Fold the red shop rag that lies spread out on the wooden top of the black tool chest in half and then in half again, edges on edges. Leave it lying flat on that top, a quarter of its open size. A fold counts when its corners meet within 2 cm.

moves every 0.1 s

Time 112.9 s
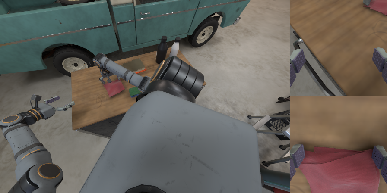C562 R435659369498600507593499536106e507611325 L378638318529555579594499466106e427590226

R498503497
hold
hold
hold
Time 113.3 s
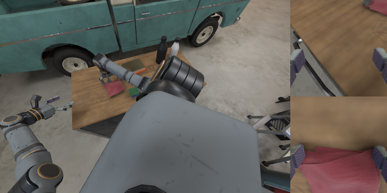C562 R435659369498600507593499537106e506611325 L378638318529555579594499466106e427590227

R499498498500500500500
R499492498500500500490
R500486499500501499500
R501481500501503499490
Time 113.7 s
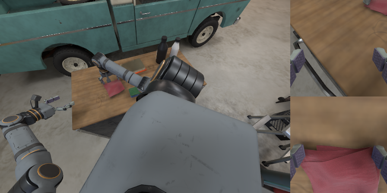C562 R435657369499600507593499536103e506611324 L378638318529555579594499466106e427589226

R502480501501506498500
R503482501501509497463
R503487502501510496500
R502493501501510497500
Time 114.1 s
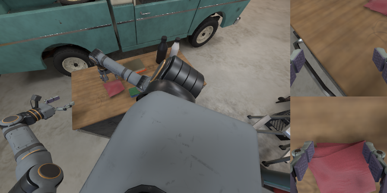C562 R435652370502600508596496529081e504609326 L378638318529555579594499466106e427590226

R502497500501507498500
R501498500501504499500
hold
hold
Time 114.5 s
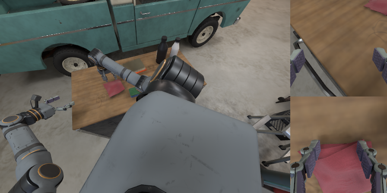C562 R435651370504600509597494523062e503609325 L378638318529555579594499466106e427590226

R501499498
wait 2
R502501499500502500500
R503504500500503500500
R504505500
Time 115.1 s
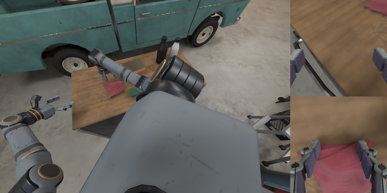C562 R436652370505600508598494521062e503609325 L378638318529555579594499466106e427590226

R503505500
R502505499
R501505498
R500504498
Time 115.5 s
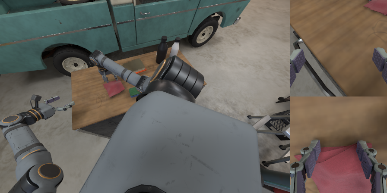C562 R436654371505600508598494520062e504609325 L378638318529555579594499466106e427590226

R500503498
hold
hold
hold
R501502499500500501500
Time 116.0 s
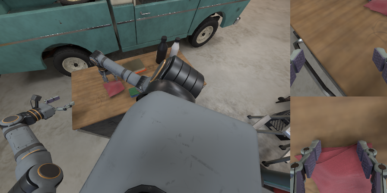C562 R436655371504600508598494520062e503610325 L378638318529555579594499466106e427590226

R502503499499500501504
R502503499499499501500
R503503499500499501508
R503504499
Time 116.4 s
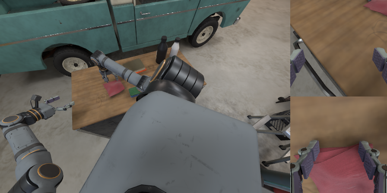C562 R436655371503600508598496521070e504610326 L378638318529555579594499466106e427590227

R502503499500498501506
R503502499
R503502499500498500503
R503502499
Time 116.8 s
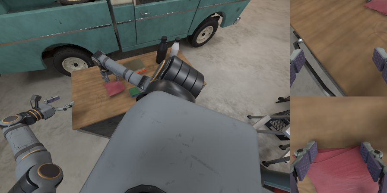C562 R437656371502600508597496523078e506610326 L378638318529555579594499466106e427590226

R503502499500499500500
hold
hold
hold
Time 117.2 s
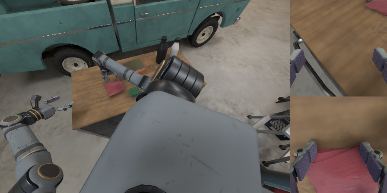C562 R437656371501600508597497523078e506610326 L378638318529555579594499466106e427590227

R502502500500500499503
R502502500500499499507
R503502500
R503503500501499500509
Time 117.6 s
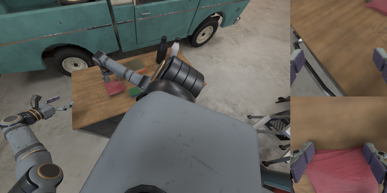C562 R437656371502600507597497524086e506610326 L378638318529555579594499466106e427590226

R503502500501499500500
R503501500500499500504
R503502499500499500500
R502501499
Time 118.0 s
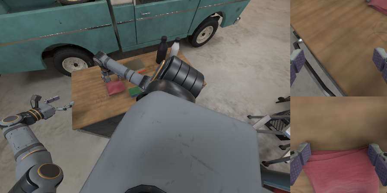C562 R438657371501600508597497525094e507610326 L378638318529555579594499466106e427590226

R502501499
hold
hold
R500502499500500500503
R500503498500500500506
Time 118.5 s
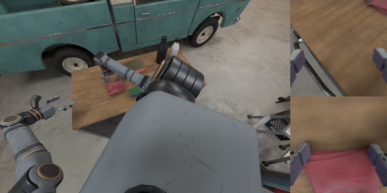C562 R438657372501600508597497525095e508610326 L378638318529555579594499466106e427590226

R499503498500499500500
R498504498500499500508
R498502498
R498502498
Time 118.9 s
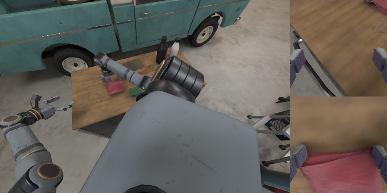C562 R437659371501600507597497526105e507610326 L378638318529555579594499466106e427590226

R499501498500500501497
hold
R500501498500500500509
hold
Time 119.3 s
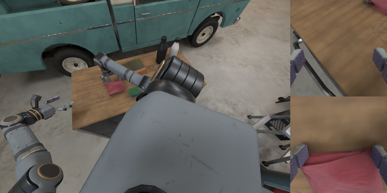C562 R437659371500600507597498526103e507610326 L378638318529555579594499466106e427590227

hold
R500501499
hold
hold
hold
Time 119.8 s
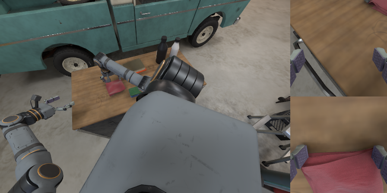C562 R437659371501600507597497526105e506610326 L378638318529555579594499466106e427590226

hold
R501497499501500501497
R501493499500501501504
R502487499
R502483499500502500492
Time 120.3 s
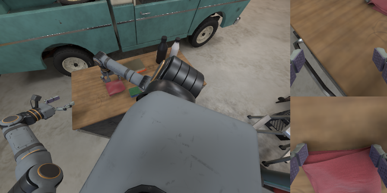C562 R437657371500600507597498525098e507610326 L378638318529555579594499466106e427590226

R502476499499503500500
R501472498499505500496
R500474495498509500500
R498481491498515501500
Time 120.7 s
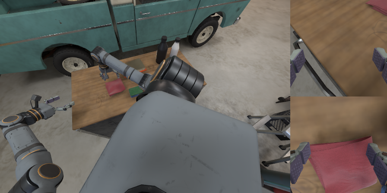C562 R437650371500600506598498520091e507608328 L378638318529555579594499466106e427590226

R497488487497520501500
R497493485497523501500
R496495484498524501500
R496497483498525502497
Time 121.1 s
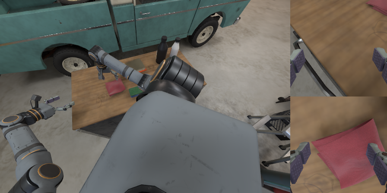C562 R436647366500600503600500493091e506609327 L378638318529555579594499466106e427590226

R496497483498525502500
R496498483497525502496
R497497483497525502500
R497498483497525501500
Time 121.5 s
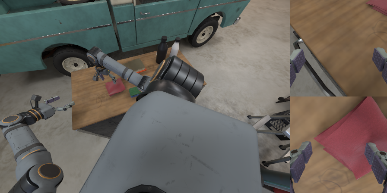C562 R434646361498600500594502466087e506610325 L378638318529555579594499466106e427590226

R497497483498525501500
R496497483498525501500
R496497483498526502500
R496497483498526502497
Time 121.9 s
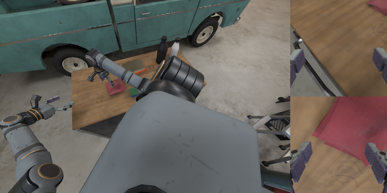C562 R433646356497600499580502440087e506611323 L378638318529555579594499466106e427590226

R496497483497525502500
R496498484497525502496
R496498484497525502500
R496498484498525502500
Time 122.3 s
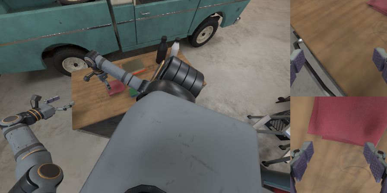C562 R432646352494600497560501420083e506613321 L378638318529555579594499466106e427590226

R496497485498523501500
R497497486498520501500
R498498490499513501500
hold
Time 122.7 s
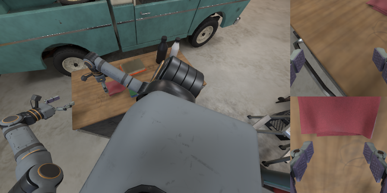C562 R430645348492600497543500410083e506614318 L378638318529555579594499466106e427590226

hold
R501499499500501500500
hold
hold
hold
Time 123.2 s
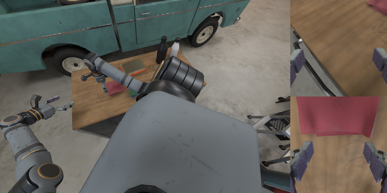C562 R430645348492600497541500409083e506614318 L378638318529555579594499466106e427590226

R498502498499497499490
R496506498499494499480
R494510499499492498500
R493511500499491498480
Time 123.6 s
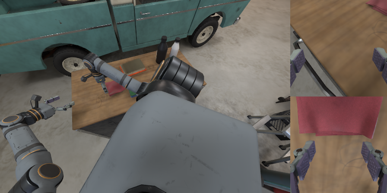C562 R429647348494600495546499411072e504614317 L378638318529555579594499466106e427590226

R495512500499493498500
R498512499499495499500
R500511499
R502509500
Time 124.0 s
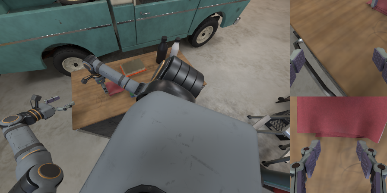C562 R428651348496600494551497414061e502614316 L378638318529555579594499466106e427590226

R502506500
hold
hold
hold
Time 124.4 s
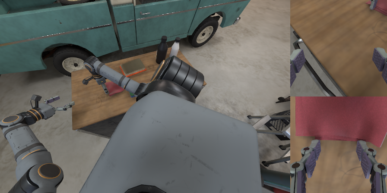C562 R428653348496600494552497414061e502614316 L378638318529555579594499466106e427590226

hold
R501500498
R501502499500499500500
R501504499
R501504499
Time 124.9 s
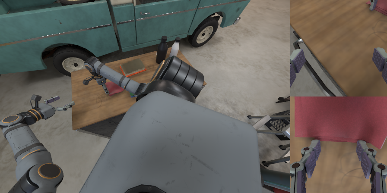C562 R428654349496600493552497415061e502614316 L378638318529555579594499466106e427590226

R501503498
R501502498500500500504
R501503497
R501503497500500500508
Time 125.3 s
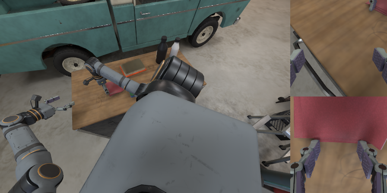C562 R428655348496600494552497415067e502614316 L378638318529555579594499466106e427590227

R502503496
R502502496500500500503
hold
R502502496500500500504
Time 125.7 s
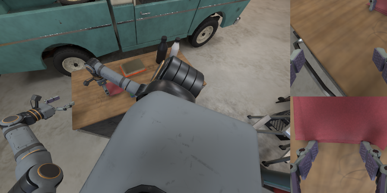C562 R428655348496600494552497415073e503615315 L378638318529555579594499466106e427590226

R503502495
hold
R502501496500501500500
hold
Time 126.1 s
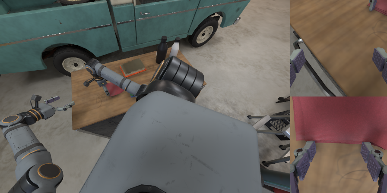C562 R429656347495600495552498415077e503615315 L378638318529555579594499466106e427590226

hold
hold
R502502497500499500504
R503503497500499500508
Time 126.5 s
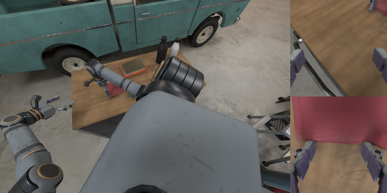C562 R429656347495600495552498415080e503615315 L378638318529555579594499466106e427590226

R503504496
R503503496500500500505
R503502495
R502502496500500500504
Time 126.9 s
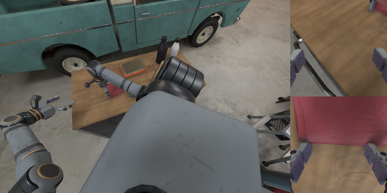C562 R430657346495600495552498415091e505616314 L378638318529555579594499466106e427590226

R502503496
R502502496
hold
hold
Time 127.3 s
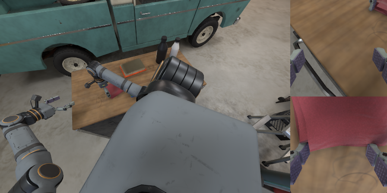C562 R430657345495600495552499415094e505616313 L378638318529555579594499466106e427590226

hold
hold
hold
R498494497500500500500
R495486497
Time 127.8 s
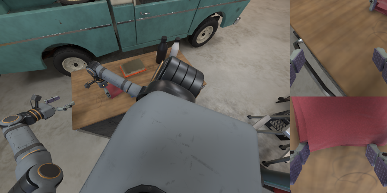C562 R430657345495600496552499415093e505616313 L378638318529555579594499466106e427590226

R492477503500503501500
R491471511500506502500
R492472515500507502500
R494476515500507502500
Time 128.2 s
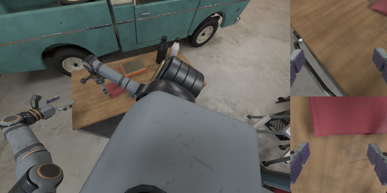C562 R427650348493600496548500412093e502614316 L378638318529555579594499466106e427590226

R497484510
hold
hold
hold
hold
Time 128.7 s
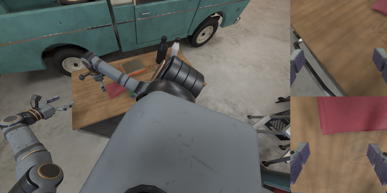C562 R426646350492600496545500411093e501613318 L378638318529555579594499466106e427590226

R501498506499504499503
R500497515498508498504
R500496526496512497500
R500496533494515497506
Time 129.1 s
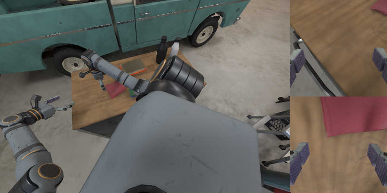C562 R426645354494600494539497408097e500611322 L378638318529555579594499466106e427590226

R501496538493518496500
R501496541493520496500
R503497541492520496500
R506498540491520497503
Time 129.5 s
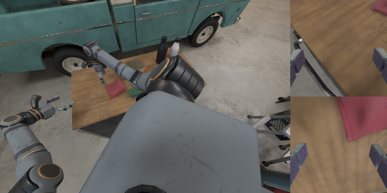C562 R426645367497599487519487403099e495603330 L378638318529555579594499466106e427590226

R509501539490520497500
R512503538490519498500
R512504535490518498500
R512504531491516499500
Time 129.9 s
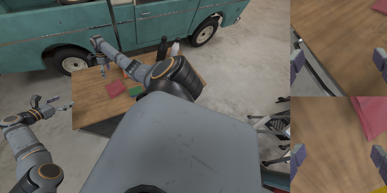C562 R429646380496597475497475403102e491593338 L378638318529555579594499466106e427590226

R510503526493514499500
R508503518495511499500
R506501510
R504499503499503500500
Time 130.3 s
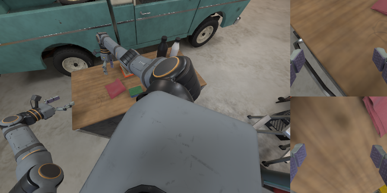C562 R431648388493595468484468407102e486583342 L378638318529555579594499466106e427590226

hold
hold
hold
hold
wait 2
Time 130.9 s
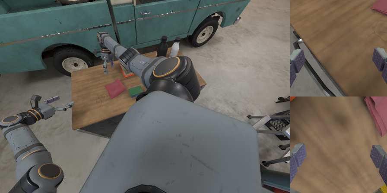C562 R431648388493595468483467407102e486582342 L378638318529555579594499466106e427590226

R502498495
hold
hold
hold
R502497497
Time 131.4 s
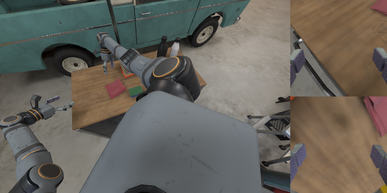C562 R432648388493595468483468407102e487583342 L378638318529555579594499466106e427590226

hold
hold
R500496491502497500496
R499495483505493501486
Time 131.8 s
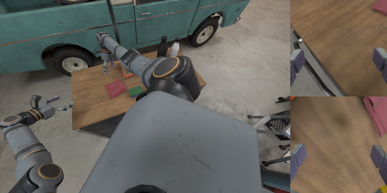C562 R432647388493595469483468407102e487584342 L378638318529555579594499466106e427590226

R497492472508487501500
R496490464510483502480
R495488458512480502500
R495488456512479502482
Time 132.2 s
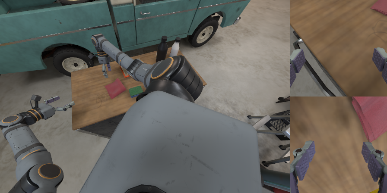C562 R430645378496597478500478402076e494596337 L378638318529555579594499466106e427590226

R497491455511478502500
R501494456510477502482
R505499457509476502500
R509503458508476502482
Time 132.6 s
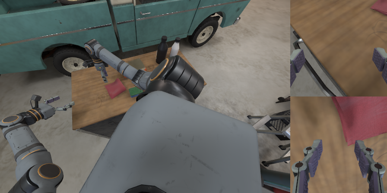C562 R430643365497599490525491403053e500605329 L378638318529555579594499466106e427590226

R512506460506476502500
R513508462505478502490
R511511469504482502500
R508515477503487501500
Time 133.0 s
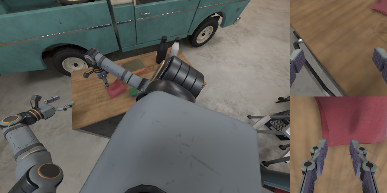C562 R433645353496600496548499412038e506612322 L378638318529555579594499466106e427590226

R505517486502492501500
R503517493
R502514497
R501510498
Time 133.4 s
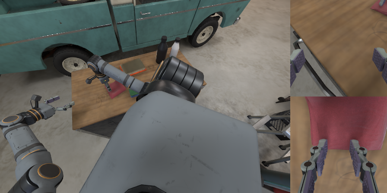C562 R434651350496600498554500416038e508615318 L378638318529555579594499466106e427590226

R501507498
R501505498
hold
R501501499
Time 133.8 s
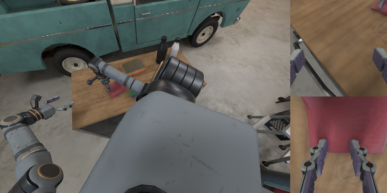C562 R434653350496600498554501416038e509615317 L378638318529555579594499466106e427590226

hold
hold
R499500498
R496500496
R494500495
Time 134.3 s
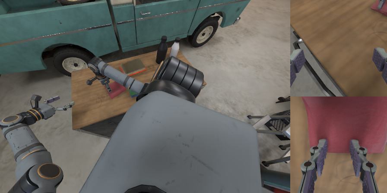C562 R433653349496600498554501416038e508615317 L378638318529555579594499466106e427590226

R493500495
R493500495
R494500495
R496500496
